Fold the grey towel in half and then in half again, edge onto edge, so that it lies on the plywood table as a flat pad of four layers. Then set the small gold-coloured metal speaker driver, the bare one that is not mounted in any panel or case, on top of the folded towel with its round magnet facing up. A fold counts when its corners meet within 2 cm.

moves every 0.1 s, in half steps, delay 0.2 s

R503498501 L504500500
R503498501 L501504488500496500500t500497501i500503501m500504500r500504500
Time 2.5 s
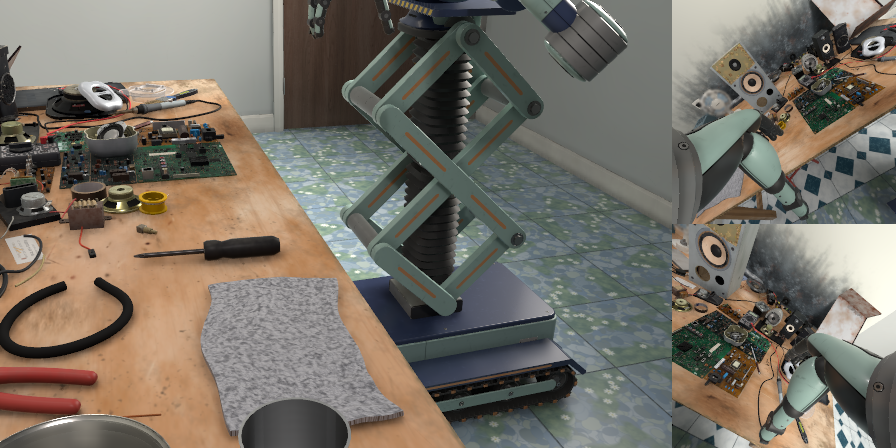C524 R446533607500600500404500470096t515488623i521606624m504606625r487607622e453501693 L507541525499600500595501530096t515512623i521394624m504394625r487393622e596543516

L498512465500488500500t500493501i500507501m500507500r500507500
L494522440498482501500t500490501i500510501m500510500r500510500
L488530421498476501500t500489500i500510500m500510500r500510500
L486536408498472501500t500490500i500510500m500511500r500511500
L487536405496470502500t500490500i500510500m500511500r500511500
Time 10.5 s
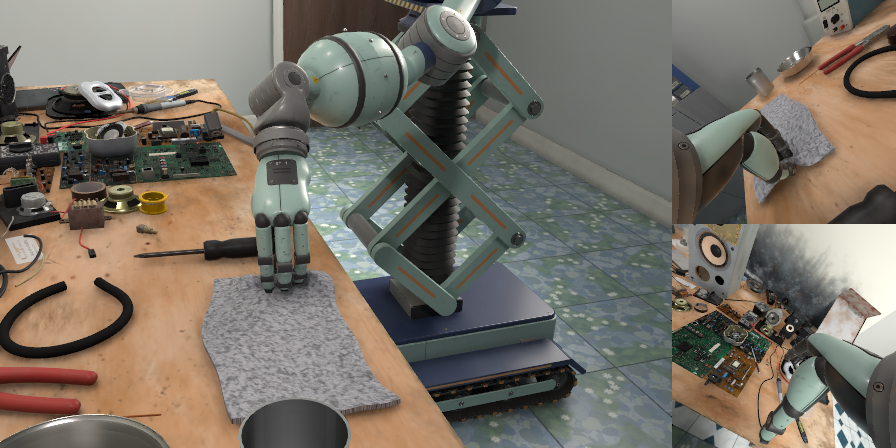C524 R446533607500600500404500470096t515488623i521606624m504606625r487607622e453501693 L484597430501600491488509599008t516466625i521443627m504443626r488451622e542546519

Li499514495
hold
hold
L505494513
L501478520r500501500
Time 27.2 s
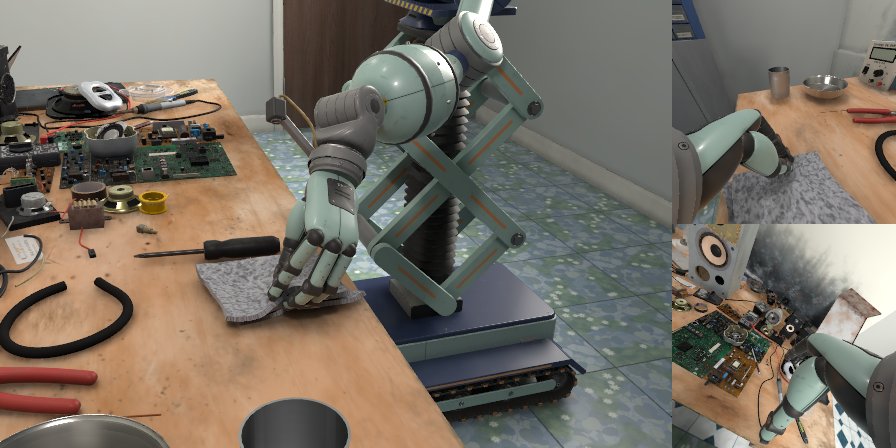C524 R445533607500600500404500470096t515488623i521606624m504606625r487607622e453501693 L487593415451586483467500595000t515460625i521453624m503448626r487453621e552548517

L505482509
L505478509
L505480511
L505484509
L505488506
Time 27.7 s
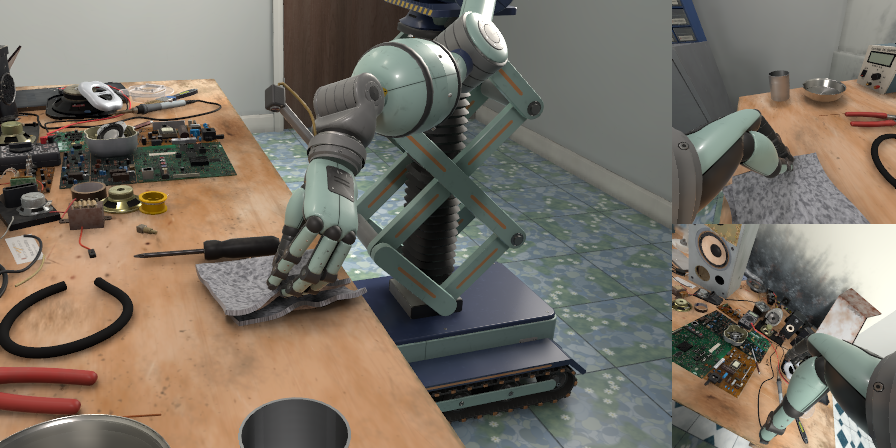C524 R445533607500600500404500470096t515488623i521606624m504606625r487607622e453501693 L487589416451586483467501595000t515460625i521452625m504448627r487453621e554548516

L505492506
hold
hold
hold
L504486512
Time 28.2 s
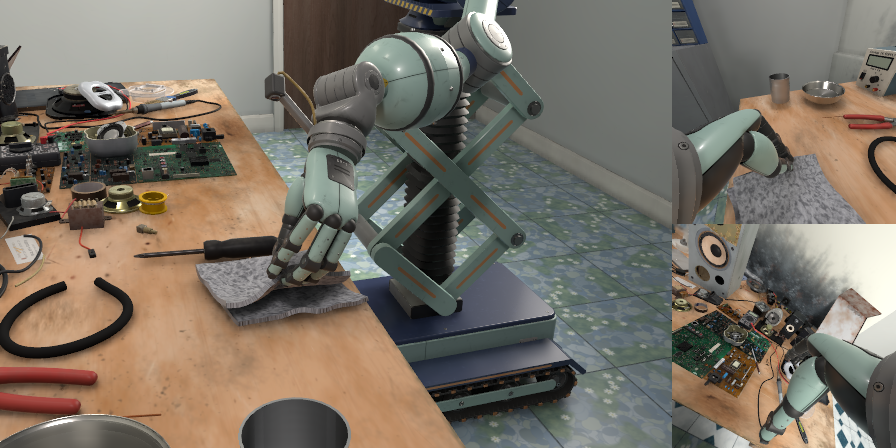C524 R445533607500600500404500470096t515488623i521606624m504606625r487607622e453501693 L487587417451586483467500595000t515460625i521452625m504448627r487453621e555548516

L500476518
L501466524
L501460529
L504462529
L505472527e503496501
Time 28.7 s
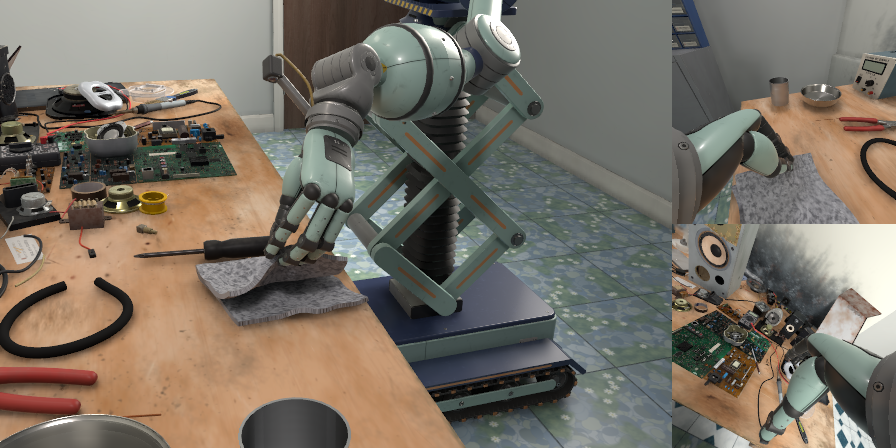C524 R445533607500600500404500470096t515488623i521606624m504606625r487607622e453501693 L486581420451586483467501595000t515460625i521452625m504448627r487453621e558548516

L509494513
L513514500
L512530492501500502500
L511536487
L511534487
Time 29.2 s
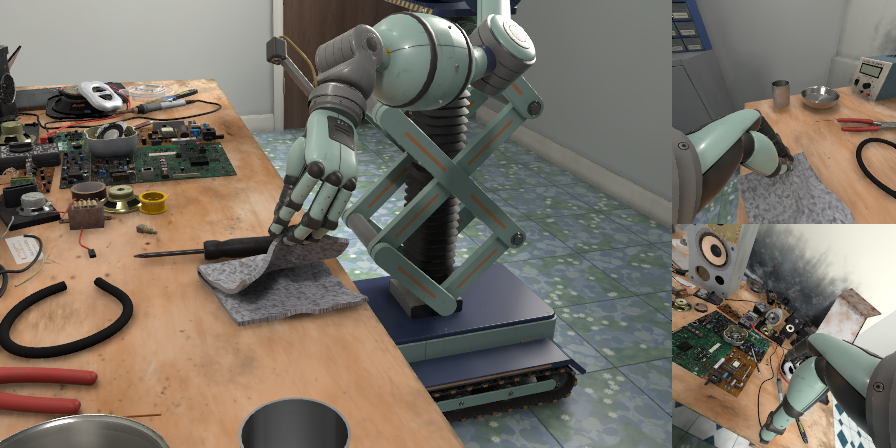C524 R446533607500600500404500470096t515488623i521606624m504606625r487607622e453501693 L487578423451586483467501595000t515460625i521452625m504448627r487453621e563548515

L511532487
L511534490
L510534493
L510526493
L509518495
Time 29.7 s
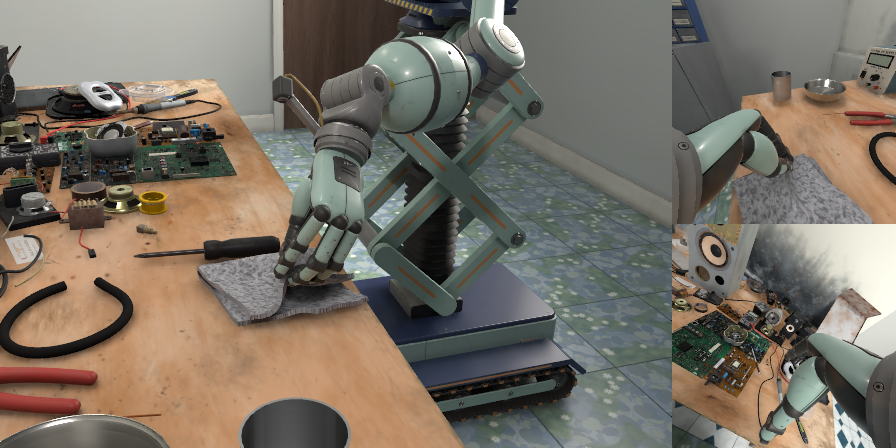C524 R446533607500600500404500470096t515488623i521606624m504606625r487607622e453501693 L488589419451585483468500595000t515460625i521452625m504448627r487453621e560550516

L507510501
hold
hold
L505484509
L501470515
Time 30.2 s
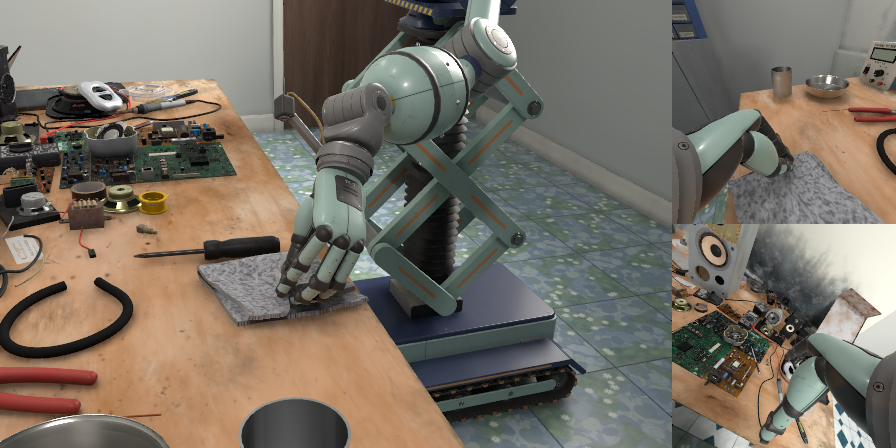C524 R446533607500600500404500470096t515488623i521606624m504606625r487607622e453501693 L489593417451585483467500595000t515460625i521452625m504448627r487453621e557550516

L498456519
L498448521
L495450521
L493460522
L494476514
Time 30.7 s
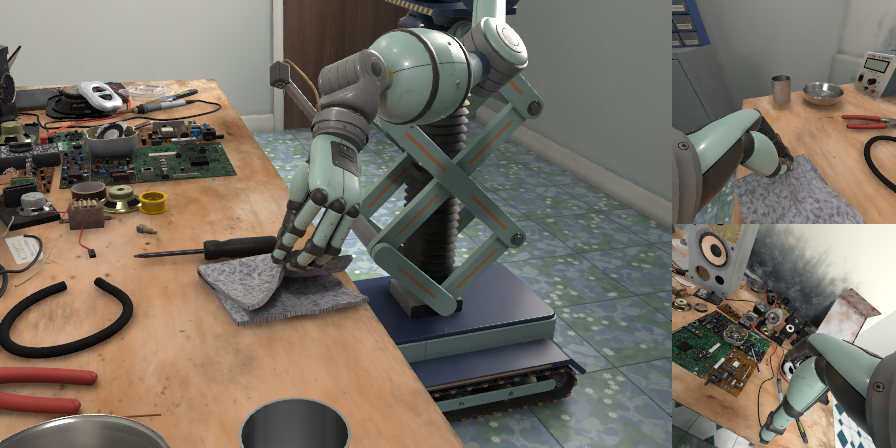C524 R446533607500600500404500470096t515488623i521606624m504606625r487607622e453501693 L488584420451585482467501594000t515460625i521452625m504448627r487453621e561549516

L496490506
L504512498
L509528491
L510536488
L510536488
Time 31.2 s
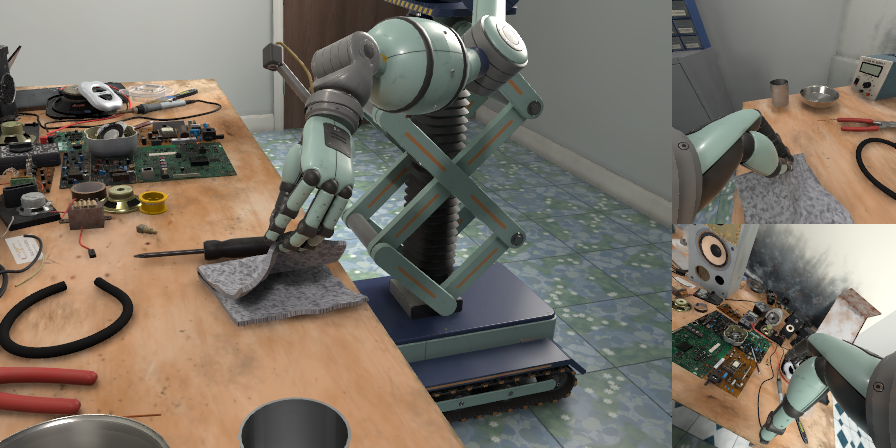C524 R445533607500600500404500470096t515488623i521606624m504606625r487607622e453501693 L486580422451585483467500595000t515460625i521452625m504448627r487453621e561549515

L512536489
L512534489
L510528493
L507520496
L507510501
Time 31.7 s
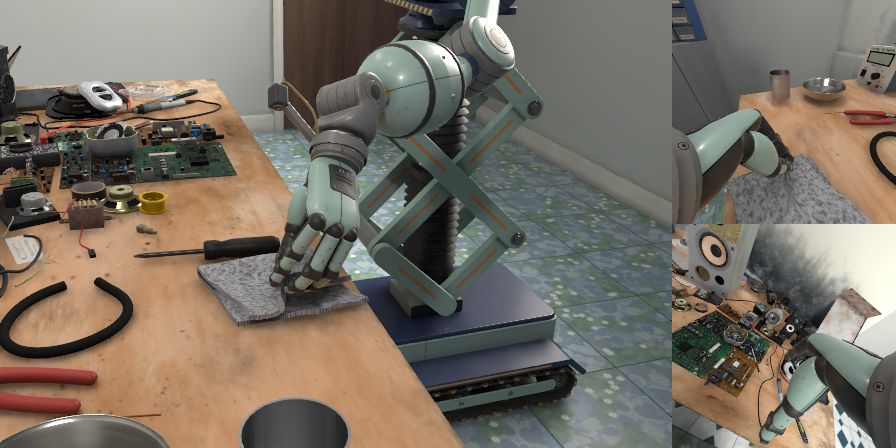C524 R446533607500600500404500470096t515488623i521606624m504606625r487607622e453501693 L487591417451585483467500595000t515460625i521452625m504448627r487453621e556549516

hold
hold
hold
L506498504t502481492m500508496
Lt501490496i500501499m500501498r500494501
L506498504t500507500i501486502m500488500r499486501
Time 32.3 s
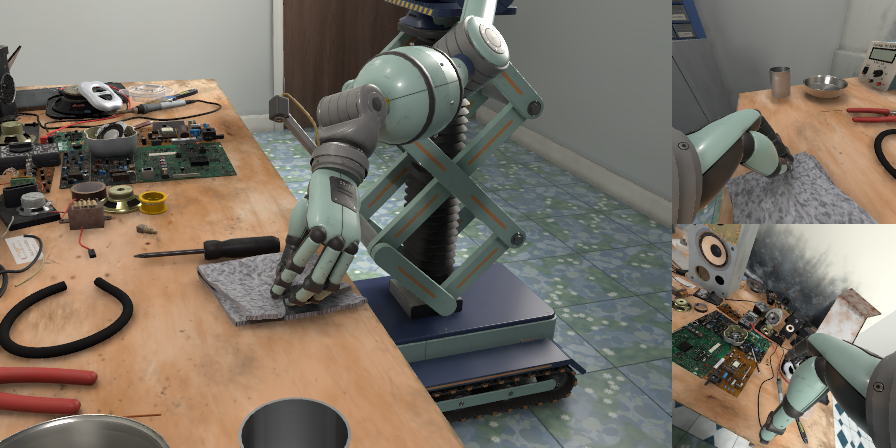C524 R446533607500600500404500470096t515488623i521606624m504606625r487607622e453501693 L487593417451585483467500595000t515460625i521452625m504448627r487453621e554549517

L507498501t500521500i501479501m501483499r499478501
L507496501t500523500i501475499m500480499r500479500
L508496503t500515500i500483499m500487499r501487499
L508498503i499492500m500494500r501494499
L508498503
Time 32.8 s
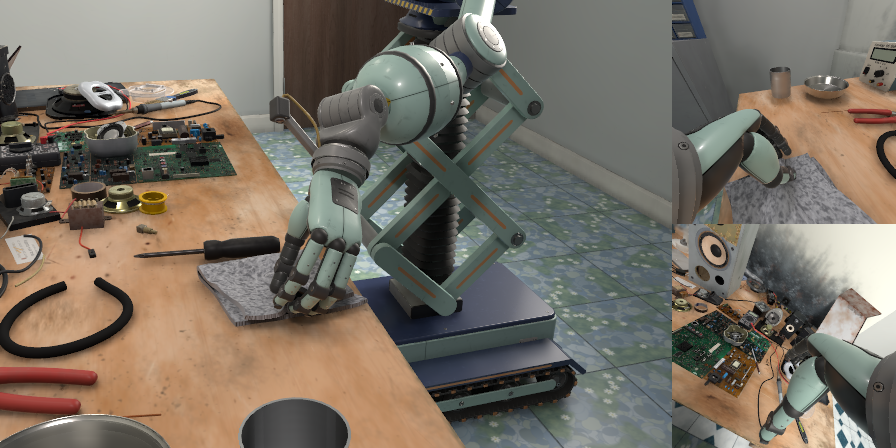C524 R446533607500600500404500470096t515488623i521606624m504606625r487607622e453501693 L488593415451585483467500595021t515472625i521437626m504434626r486435622e553548517

L508496503t500499500
L506492504i500501500
L507468505500502500500
L508446507499504498500
L513442507498514492500
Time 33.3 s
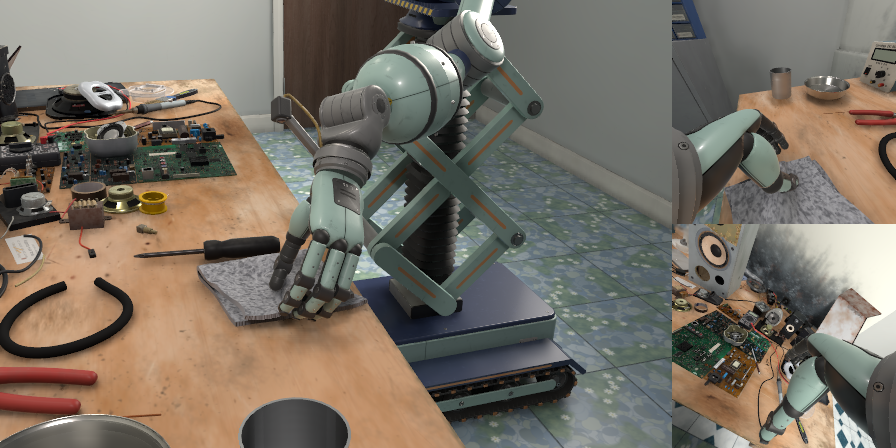C524 R445533607500600500404500470096t515488623i521606624m504606625r487607622e453501693 L488592414451585483467500595041t515481625i521425626m504425625r487425621e552547516

L516454510497526486500
L517468511497532486500
L516480510497534486500
L518484509496532484500
L517484511496532484500
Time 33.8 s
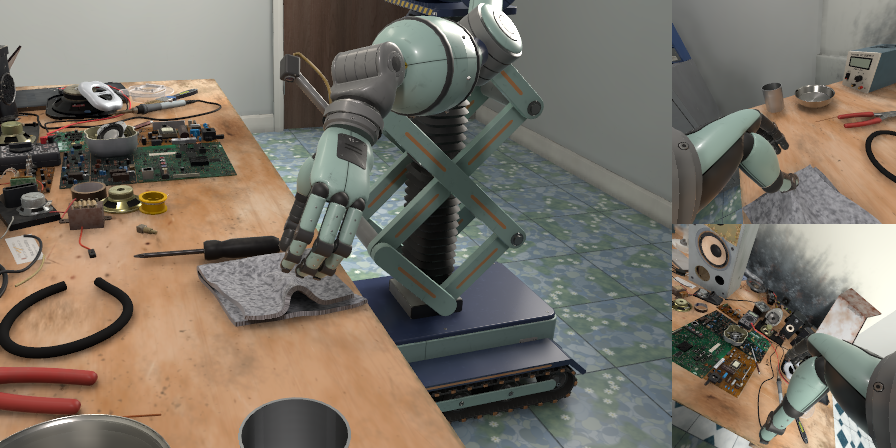C524 R446533607500600500404500470096t515488623i521606624m504606625r487607622e453501693 L490580416456589489485505599040t515480625i521426626m504425625r487425621e558544514

L517484511496532484500
L517484511497532486500
L517484511497532486500
L517484511496534484500
L515484512496534484500
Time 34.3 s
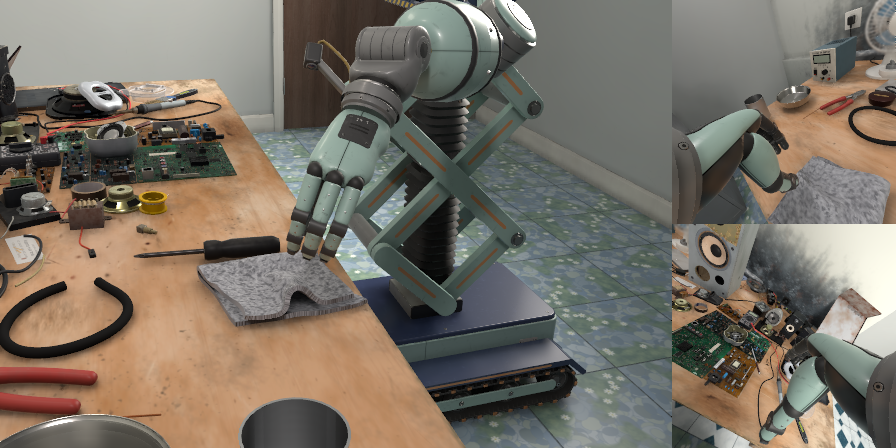C524 R446533607500600500404500470096t515488623i521606624m504606625r487607622e453501693 L494577417468595497517509598040t515480625i521426626m504425625r487425621e562541512

L515484512497532486500
L517484511497532486500
L516484514496532484500
L514484515496532484500
L516486514496532484500
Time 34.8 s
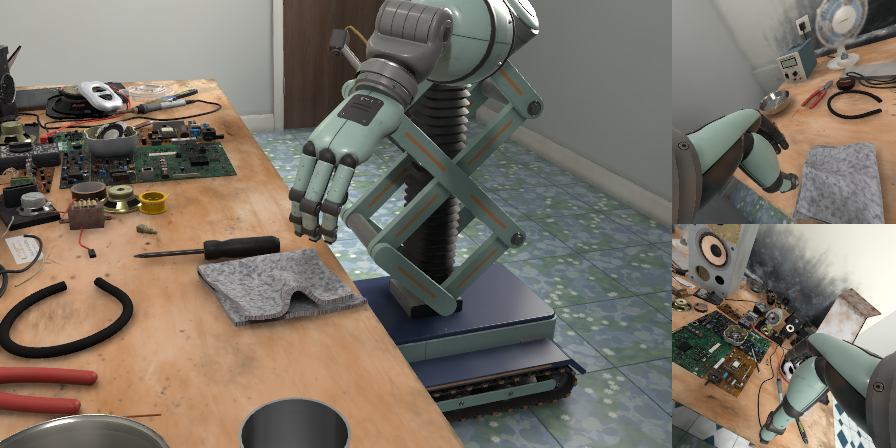C524 R445533607500600500404500470096t515488623i521606624m504606625r487607622e453501693 L497573419481598501545508589040t515480625i521426626m504425625r487425621e562536511

L517484516496532484500
L518484518497532486500
L519486515497522490500
L515488512498510496500
L513494511499502498500
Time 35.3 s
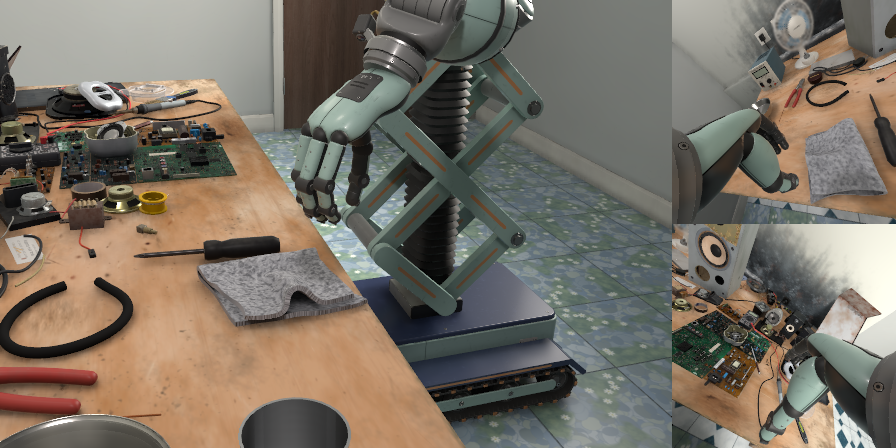C524 R445533607500600500404500470096t515488623i521606624m504606625r487607622e453501693 L501569421496600500571503571040t515480625i521426626m504425625r487425621e559530510

hold
hold
hold
L501512506493504499500t500496500i500504500m500504500r500503500
L499524507485508497500t500492500i500508500m500507500r500507500
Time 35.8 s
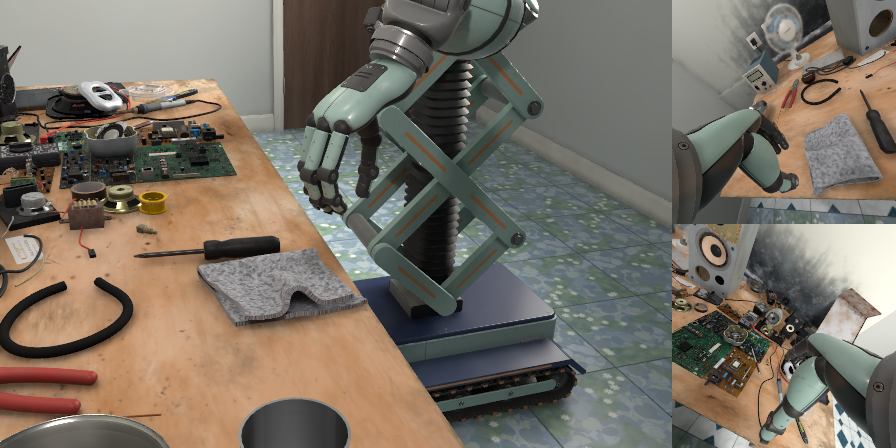C524 R446533607500600500404500470096t515488623i521606624m504606625r487607622e453501693 L503567422500600498576501565040t515480625i521426626m504425625r487425621e561530509

L496536509476512497500t500490500i500510500m500510500r500510500
L491542509470516495500t500489500i500511500m500511500r500511500e524534508
L491546509470518493500t500495500i500506500m500505500r500505500e518530509
L493544508468518494500t500496500i500505500m500505500r500505500e510536511
L489548510469518496500t500497499i500503499m500502499e504538512
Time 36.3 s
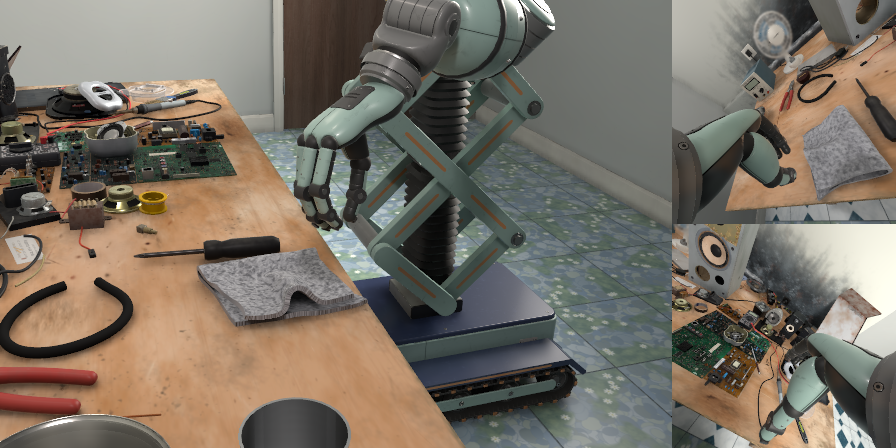C524 R445533607500600500404500470096t515488623i521606624m504606625r487607622e453501693 L501573422502599485580508559023t515472625i521435626m504434626r487434621e569537510

L490548507470518495500t500491497i500506498m500503499
L494548505475514495500t500499500i500501500m500501500
L495546507483510498500t500496499i500502500m500501500
L498538505490504498500t501493498i500504499m500502499
L502528504t500502501i500498500m500501500
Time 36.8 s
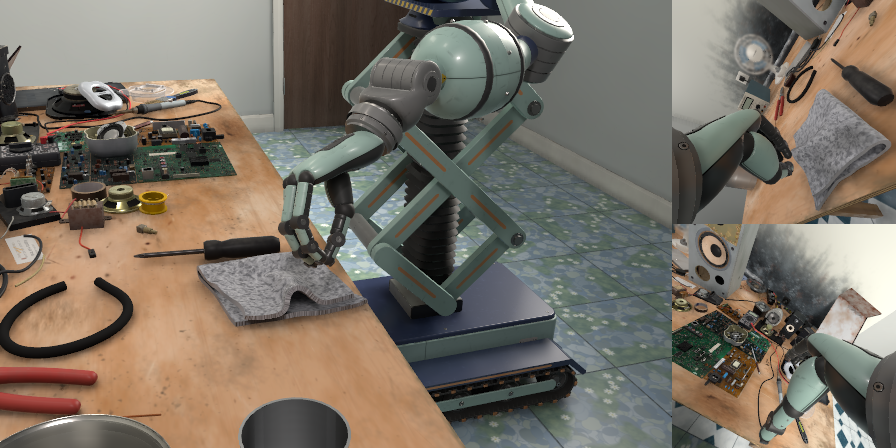C524 R446533607500600500404500470096t515488623i521606624m504606625r487607622e453501693 L497585422502590456589518541005t515462623i521444624m504441625r487441621e575544513

L502520504m500500501
L504514503m500499501
hold
hold
hold
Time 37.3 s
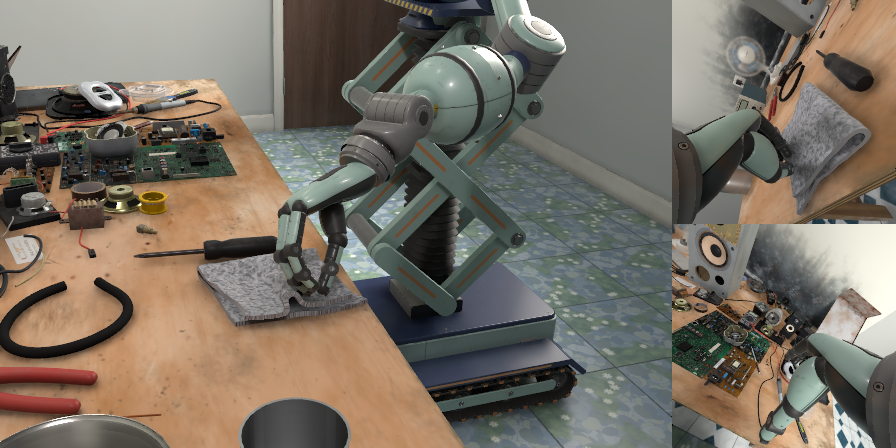C524 R445533607500600500404500470096t515488623i521606624m504606625r487607622e453501693 L495594422502587451591519537008t515464624i521442625m504441625r487441621e574548514

L506500504t500501500
Lt500503500i500499500m500499500r500499500
L502500504502500499500t500507500i500495500m500495500r500495500
L498500501503498496500t500512500i500492500m500492500r500492500
L497498499504496494500t500516500i500489501m500490500r500490500
L498498501504496494500t500518499i500487500m500489500r500489500
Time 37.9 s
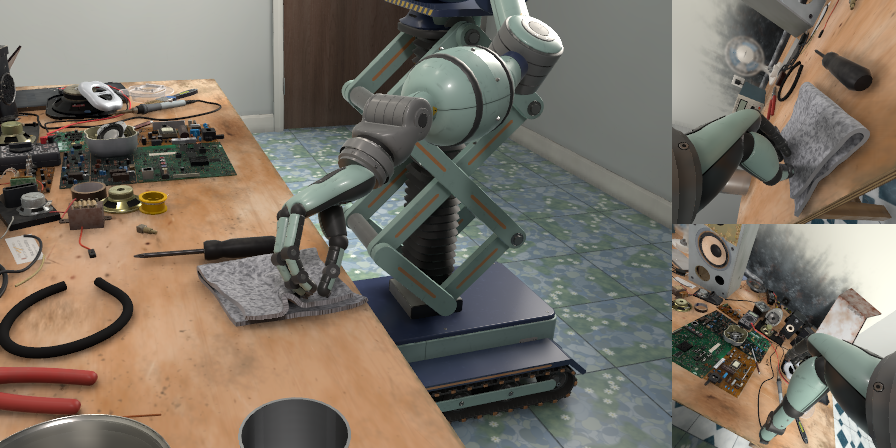C524 R446533607500600500404500470096t515488623i521606624m504606625r487607622e453501693 L495595422503587451591518538014t515468624i521439625m504438625r487438621e573548514

L498498501504496494500t501520499i500485500m500489500r500489500
L496498502502498495500t501520498i500482499m500489500r500489500
L498498501503498496500t501519498i501479499m500489500r500489500
L498500501503498496500t501517498i501479498m500489500r500489500
L498500501501498497500t501512499i501484498
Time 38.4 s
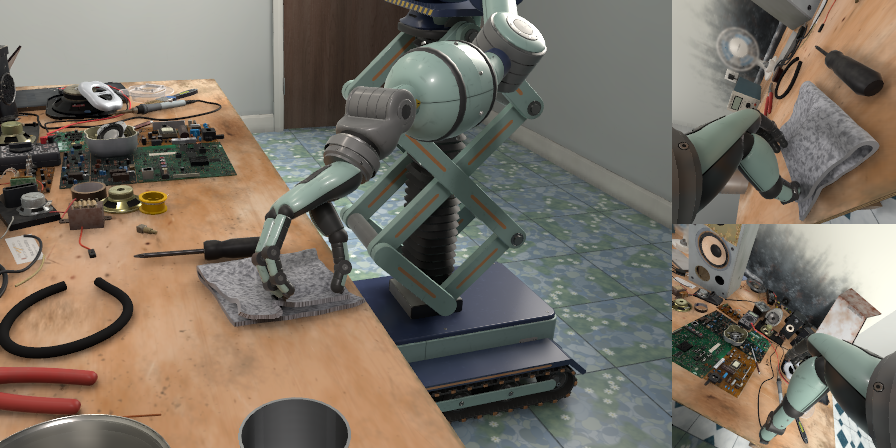C524 R446533607500600500404500470096t515488623i521606624m504606625r487607622e453501693 L493594421509588454591512540059t515494623i521419625m504421626r487420622e566547514

L498500501501498497500t500496502
L498498501t499490503i500498500
L498496501502498499500t499489503i500502502
L498498501501498497500i500505502
L499500503501498497500i500506502
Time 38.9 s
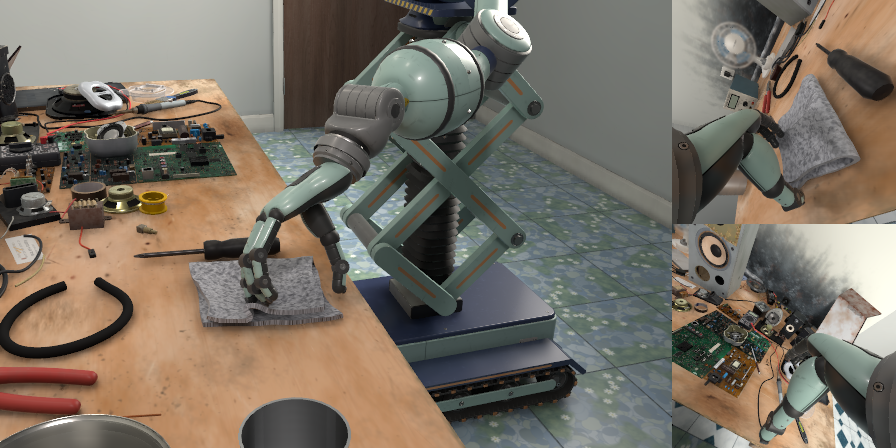C524 R446533607500600500404500470096t515488623i521606624m504606625r487607622e453501693 L491595420512589456590509542077t515499624i521401623m504412625r487411622e561546514

L499500503t500499500i500507501
L499500503i500506501
L501500502501498497500i500506501
L501500502t500497500i500503501m500502500r500503500
Lt500490500i500506501m500504500r500504500
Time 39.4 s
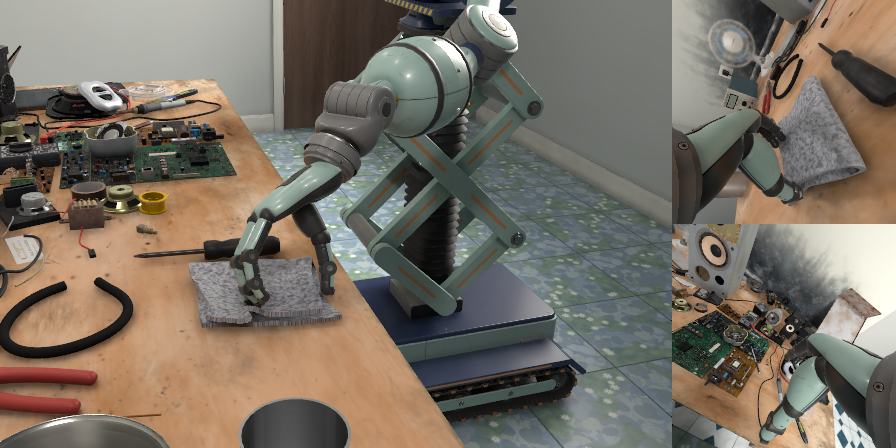C524 R446533607500600500404500470096t515488623i521606624m504606625r487607622e453501693 L489594419514589456590507543070t515495625i521409625m504412625r487411622e556545514

L503502505t501484499i500508500m500506499r500504500
Lm500505499r500504500
L508502507t500494499i500507499m500505499r500506500
Li500507499m500506500r500508500
Lt499501500r500508500
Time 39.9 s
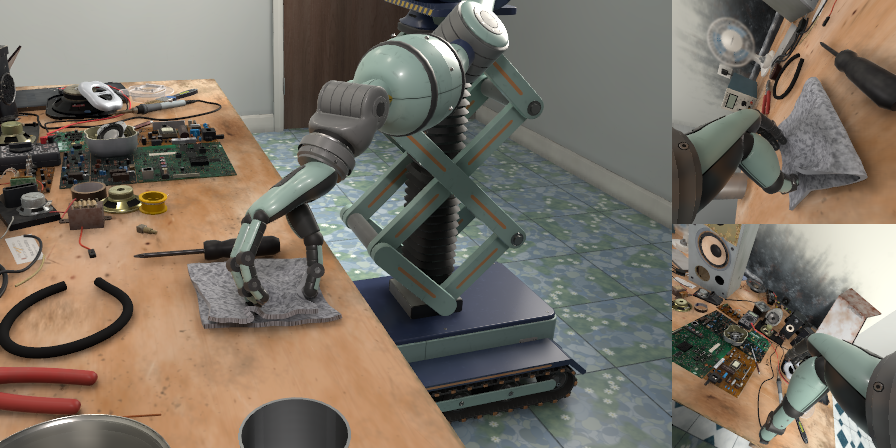C524 R446533607500600500404500470096t515488623i521606624m504606625r487607622e453501693 L488594418514589457590507543048t516480624i521415626m504418625r487417622e553544515

Lm500504500r500506500
Lt500501500r500504500
Lt500501500m500502500
L512500510t500503500m500499500r500499500
L516500510t500505501i501501501m500496501r500494500
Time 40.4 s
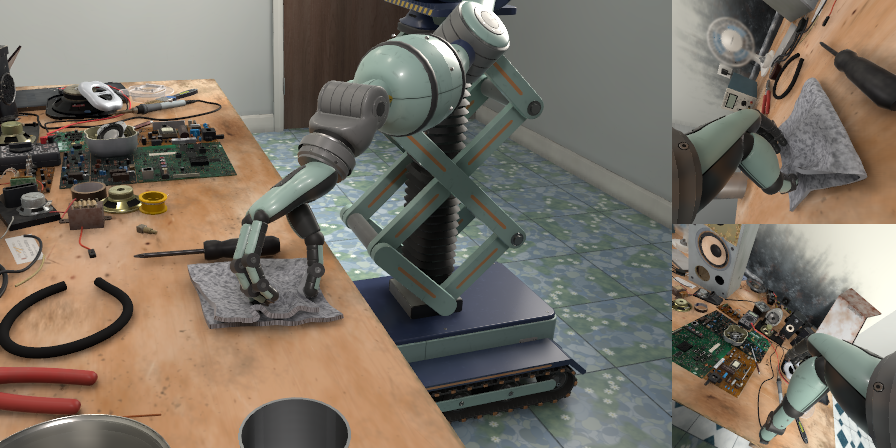C524 R445533607500600500404500470096t515488623i521606624m504606625r487607622e453501693 L488594418514589457590506543044t515481624i520419625m504424625r487427622e553544515

L520502512t500506501i501500501m500494501r500492500
L522502516i501500500r500493500
L522502516t500502500i501502500
L522502516i501503500
L522502516i500504500
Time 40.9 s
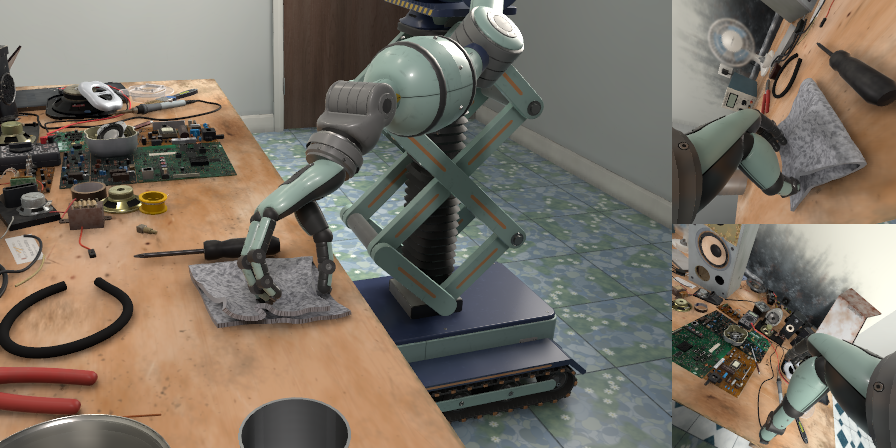C524 R446533607500600500404500470096t515488623i521606624m504606625r487607622e453501693 L491594420515589457590506543054t515487625i521416626m504419625r487419622e558545514

L521500514
L521502514i500504500
L521502514i501504500
L518502513
L514498511
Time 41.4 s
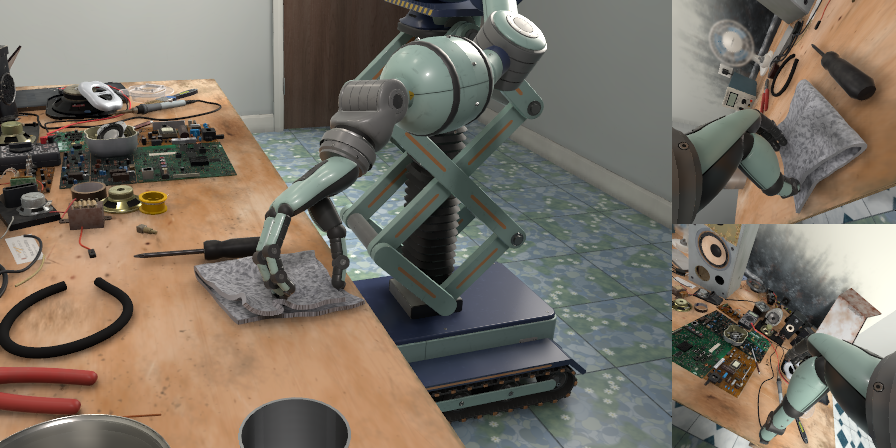C524 R445533607500600500404500470096t515488623i521606624m504606625r487607622e453501693 L495594423515589457590506543054t515487625i521418626m504419625r487418622e567546514

L510488506
L506476504501498502500
L508458503504496503500i500502499
L512448501509492504500i500499500
L514448497516488510500i500497500
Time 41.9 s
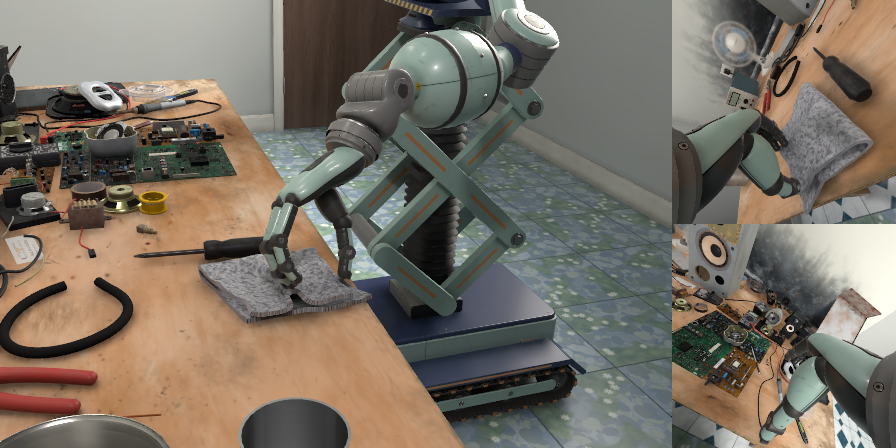C524 R445533607500600500404500470096t515488623i521606624m504606625r487607622e453501693 L496591424515589458590506544052t515487625i522421625m504419625r487418622e571545513

L516458496522484511500
L519466497524482512500
L519470497525482514500
L520470499525482514500
L520468499524482512500
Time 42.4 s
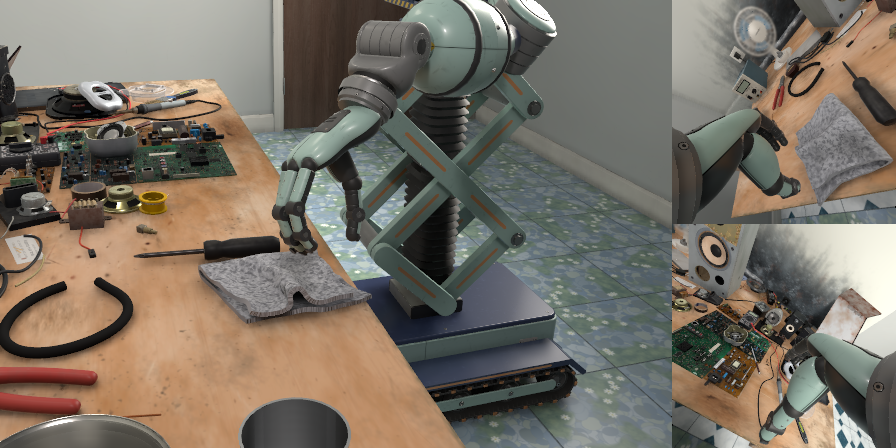C524 R445533607500600500404500470096t515488623i521606624m504606625r487607622e453501693 L499579423511597476583505556054t515487625i522419625m504419625r487418622e568540511

L520468499524482512500
L519470502522484511500
L516476505514490509500
L514484506506494504500
hold
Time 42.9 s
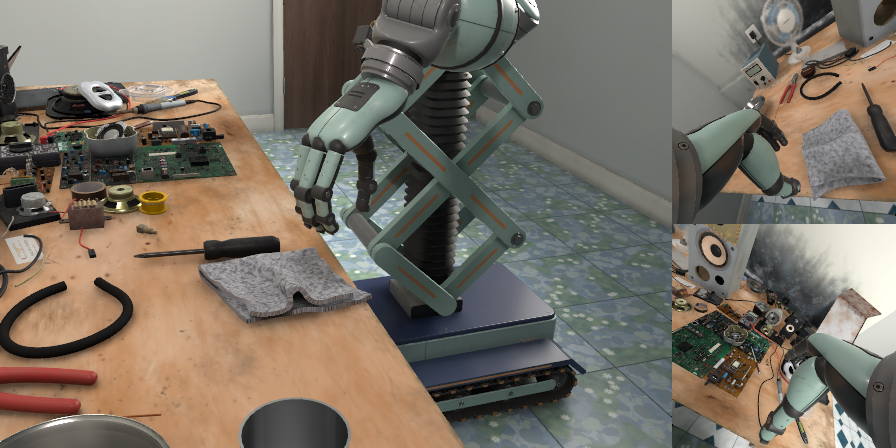C524 R445533607500600500404500470096t515488623i521606624m504606625r487607622e453501693 L502571423501600499573500568054t515487625i522419625m504419625r487418622e562533510

L505498506
hold
hold
L503502505500492504500t500498500i499502500m500502500r500502500
L500506504500484509500t500497500m500501500r500503500
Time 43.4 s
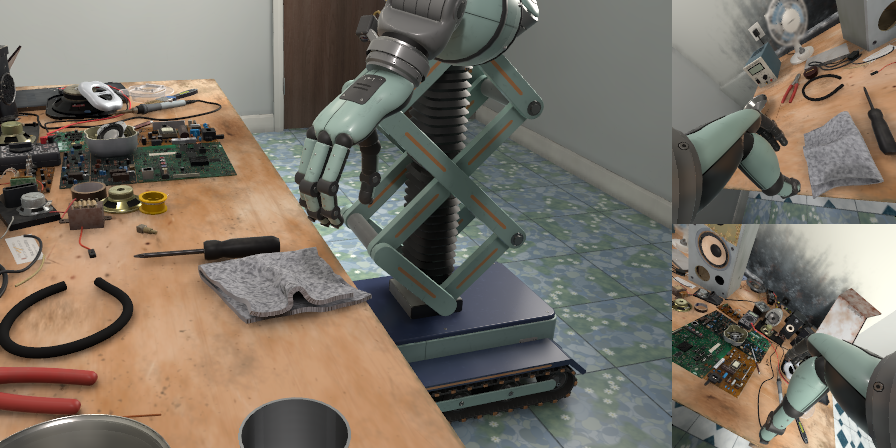C524 R445533607500600500404500470096t515488623i521606624m504606625r487607622e453501693 L503570423501600501572499570054t515487625i522419625m504419625r487418622e561531510

L499508503502478512500t501491499i500505500m500503499
L497510504503472514500t500499500i501500500m500501500
L495512503501468515500i500501500m500501500
L496514502501468515500
L496512502502470517500
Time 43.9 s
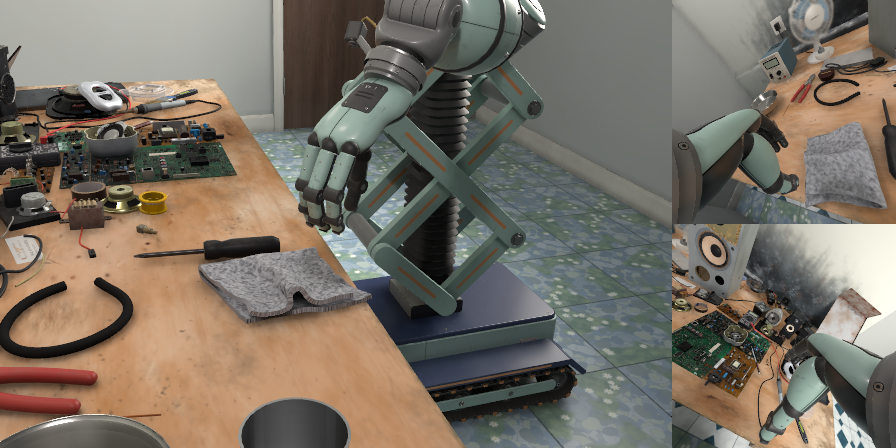C524 R446533607500600500404500470096t515488623i521606624m504606625r487607622e453501693 L501572422491600502557504582046t515482624i521422625m504421625r487421622e564535510

L495512503504470516500
L495512503504470516500
L495510503502470517500
L495512503502468517500
L494512501503468514500
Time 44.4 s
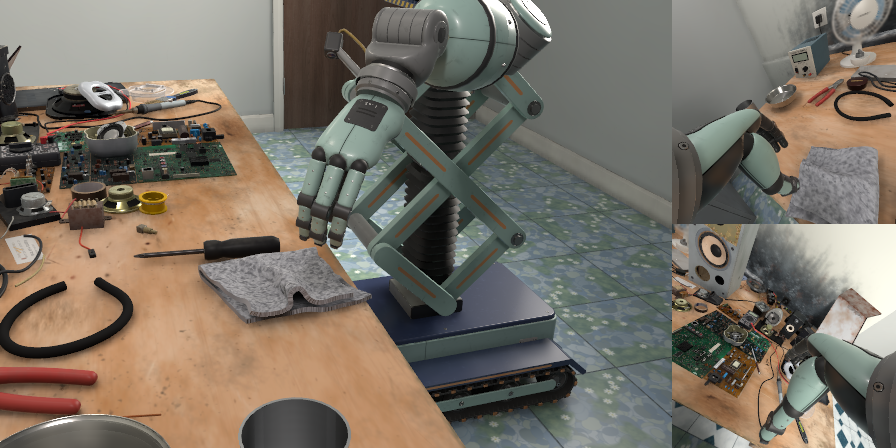C524 R445533607500600500404500470096t515488623i521606624m504606625r487607622e453501693 L497575421476597500530507595048t515485625i521422625m504421625r487421622e567540511

L495512503503470514500e473510505
L495512503502470517500
L496512502502468517500
L495512503504468516500
L492512502503470514500
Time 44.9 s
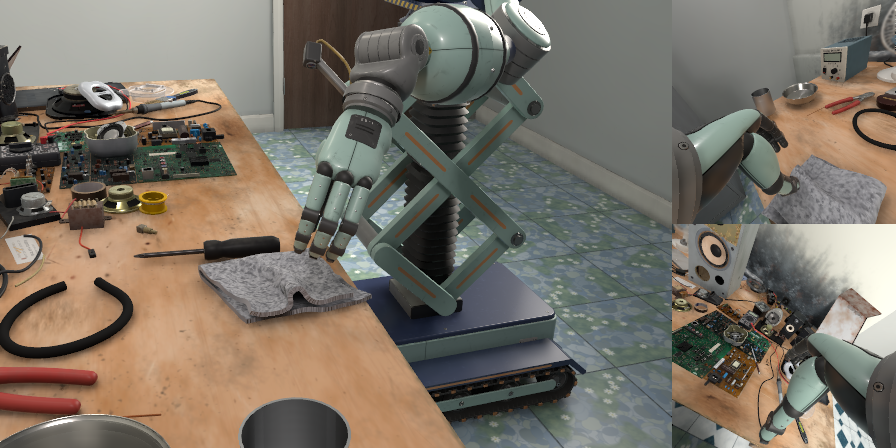C524 R445533607500600500404500470096t515488623i521606624m504606625r487607622e453501693 L494578420462592494500507600048t515485625i521422625m504421625r487421622e567544513

L492512502503470514500
L495522503503472514500
L497530504501478511500
L500530504501488506500
L505522504
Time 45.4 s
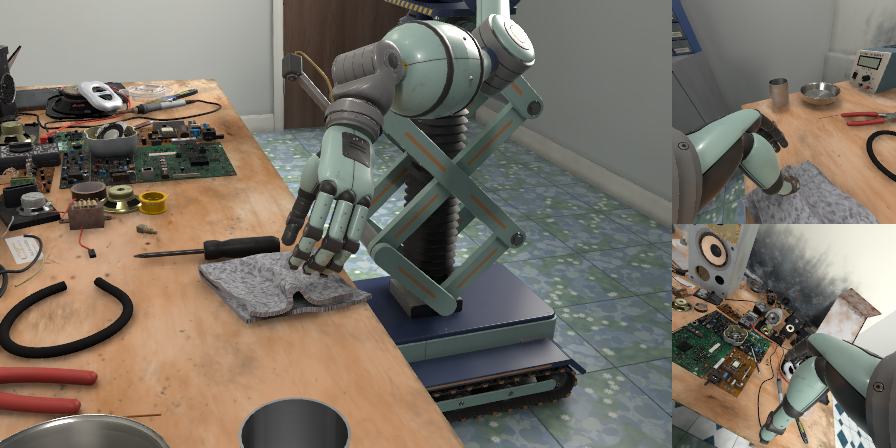C524 R445533607500600500404500470096t515488623i521606624m504606625r487607622e453501693 L491582420454588486475502597048t515485625i521422625m504421625r487421622e563548515

L506512504
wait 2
L505498504
L505500504
L507508505504500498500
L508516507507502496500
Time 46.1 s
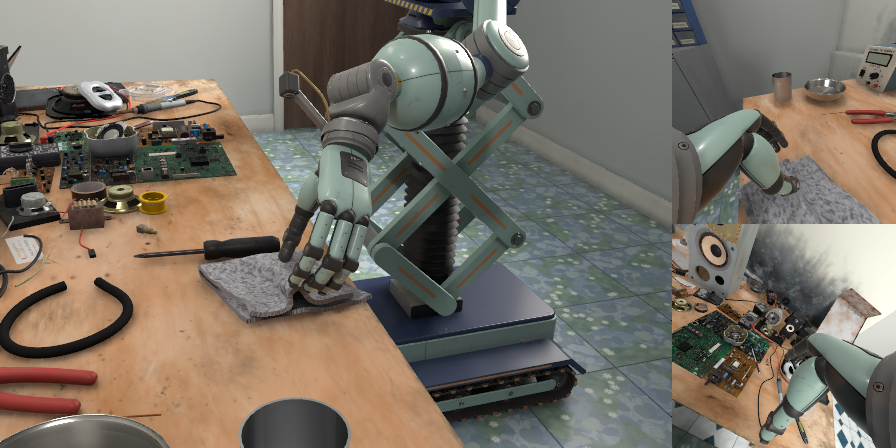C524 R446533607500600500404500470096t515488623i521606624m504606625r487607622e453501693 L490587420452586484470501595048t515485625i521422625m504421625r487421622e561550516

L508522507509502495500
L510528506509502495500
L508524507
L505514506
L505506506
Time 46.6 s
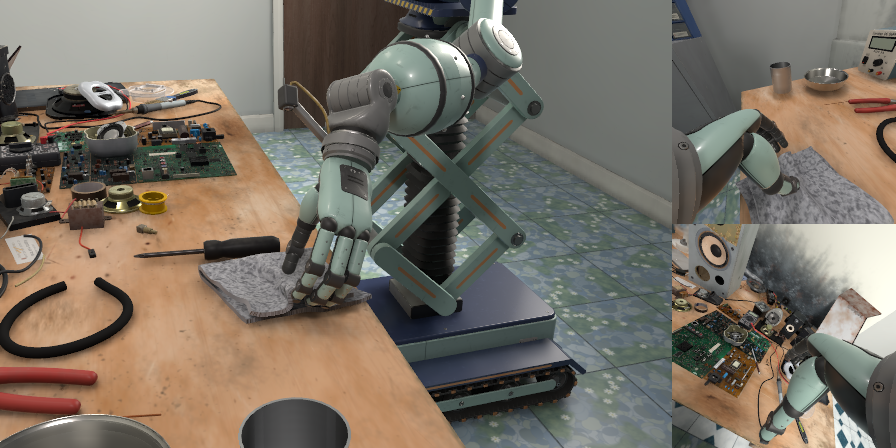C524 R445533607500600500404500470096t515488623i521606624m504606625r487607622e453501693 L491592420455589490471496596048t515485625i521422625m504421625r487421622e558550516

hold
L505500506500500500500
hold
L506498504
hold
L505498504t500496500i500503500m500503500r500504500
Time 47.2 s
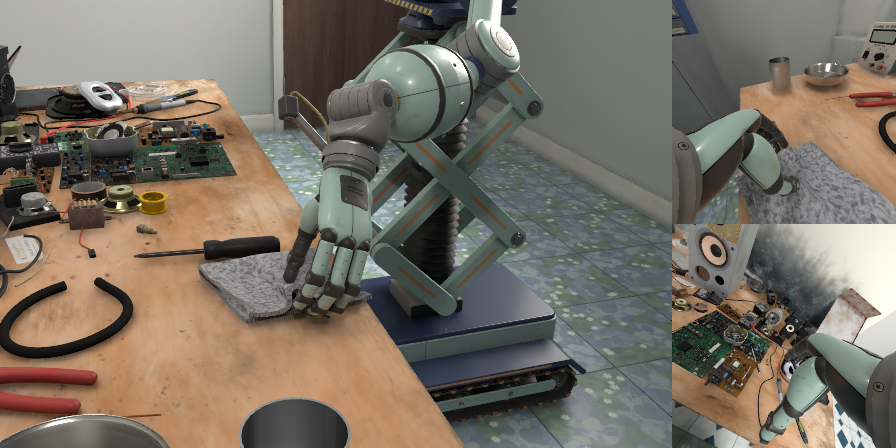C524 R445533607500600500404500470096t515488623i521606624m504606625r487607622e453501693 L491595421455589491471495596048t515485625i521422625m504421625r487421622e558550517

L503500505t500495500i500505500m500505500r500505500
L501500506t500495500i500505500m500505500r500505500
Lt500495500i500505500m500505500r500505500
L503498505t500496500i500505500m500505500r500505500
Lt500495500i500505500m500505500r500505500
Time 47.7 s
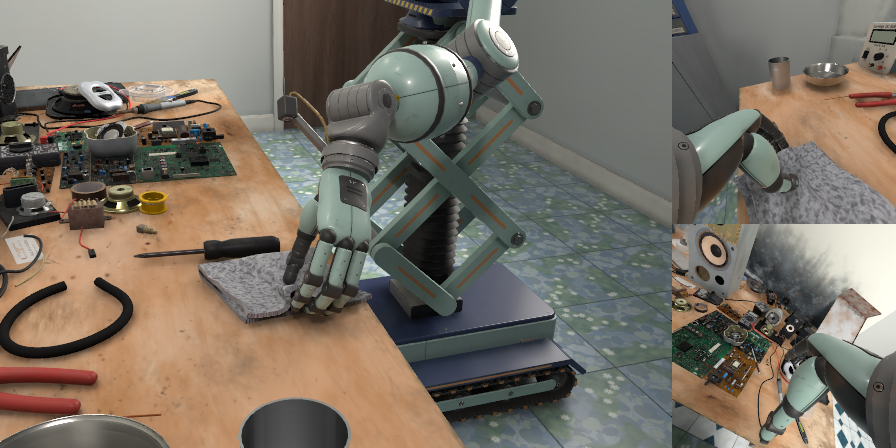C524 R446533607500600500404500470096t515488623i521606624m504606625r487607622e453501693 L491595420455589491471495596039t515480625i521427625m504426625r487425622e558550517

Lt500495500i500505500m500505500r500505500
L505498506t500495500i500505500m500505500r500505500
Lt500495500i500505500m500505500r500505500
L505496506t500495500i500505500m500505500r500505500
Lt500495500i500505500m500505500r500505500
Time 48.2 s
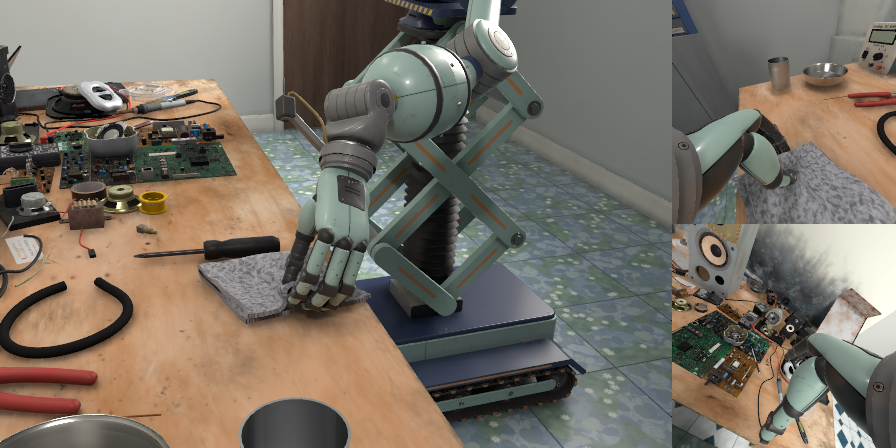C524 R445533607500600500404500470096t515488623i521606624m504606625r487607622e453501693 L491595421455589491471495596025t515474625i521434625m504434625r487433622e557550517

L504494507t500494500i500505500m500505500r500505500
L504494507t500494500i500505500m500505500r500506500
L505494506t500494500i500505500m500505500r500506500
L505494506t500494500i500506500m500505500r500506500
L505494504t500494500i500506500m500505500r500506500
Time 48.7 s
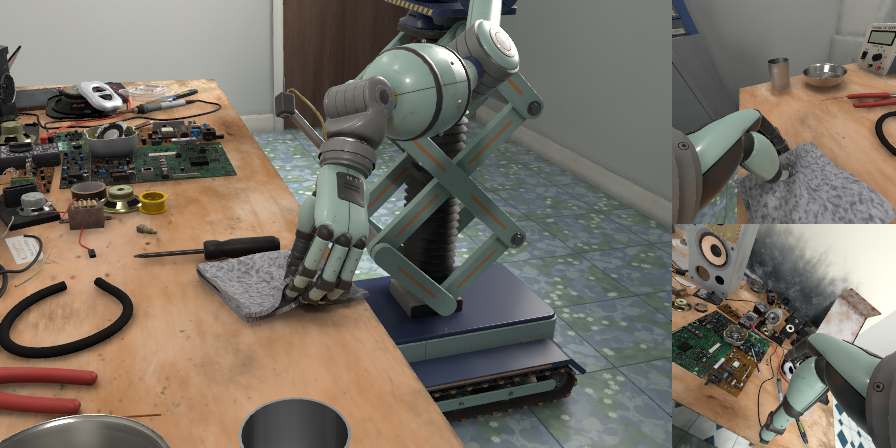C524 R445533607500600500404500470096t515488623i521606624m504606625r487607622e453501693 L490594421455589491471495596009t515465625i521442626m504441625r487441622e558551517

L503494505t500492499i500507499m500506500r500506500
Lt500491499i500509498m500506500r500506500
Lt500495498i500505498m500507499
L505498506t500489497i499508498m500504498
Lt501481494i498512496m500505496
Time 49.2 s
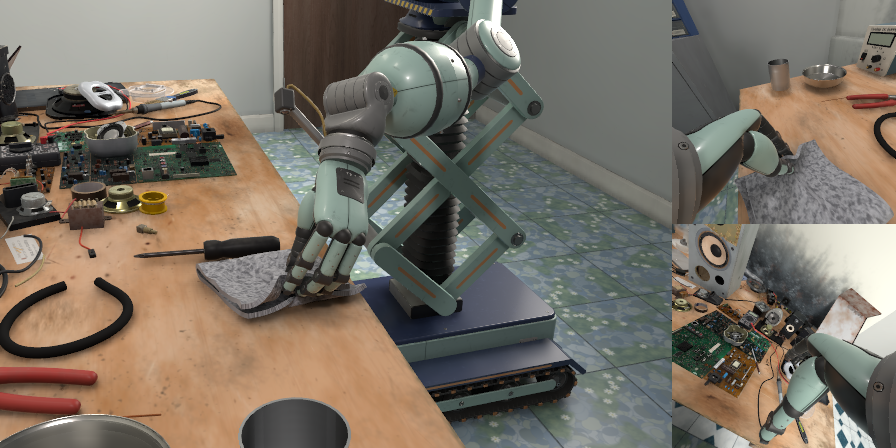C524 R445533607500600500404500470096t515488623i521606624m504606625r487607622e453501693 L490593421455589491471495596002t515464626i522445627m504447627r487450622e558550516

Lt502474492i498515495m501506496
Lt502474491i499516494m501507496
hold
hold
Lm500508496
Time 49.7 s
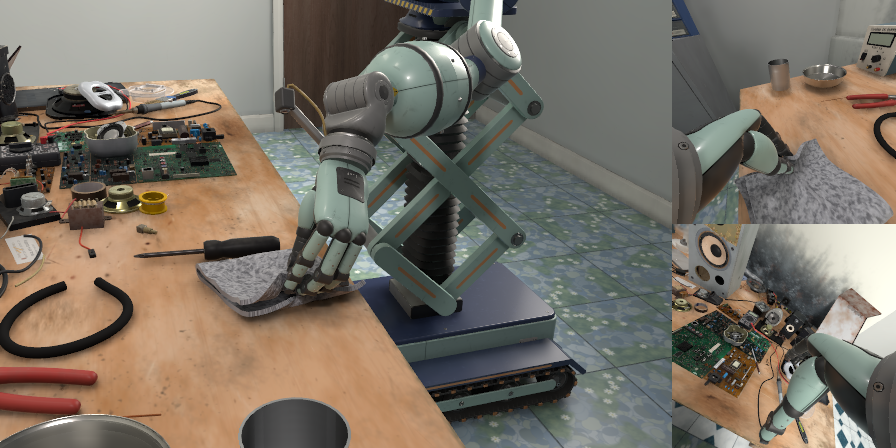C524 R446533607500600500404500470096t515488623i521606624m504606625r487607622e453501693 L490593422455589491471495596001t515463626i522446627m504448626r487452622e559551516

hold
L505494504
L503488505499500498500
L504480507499498494500
L502476508498498492500
L502472508498498492500
